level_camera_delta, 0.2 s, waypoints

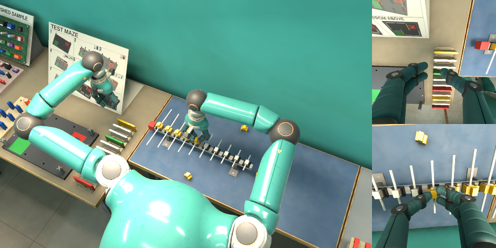R -22 1160 744, -3 100 1, -88 -4 47, 7, tips 0 -13 146, 12 12 147, -12 11 146. L -365 1094 872, 0 100 0, 88 0 -48, 24, tips 0 21 146, 12 -20 147, -12 -20 147. Base. Camera 1262, -4 82 57, 100 5 0

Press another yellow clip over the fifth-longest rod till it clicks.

R500480500499500500505t500498500i500502500m500502500 L500501499500500500499t500501500i500501500m500500500 B500501500
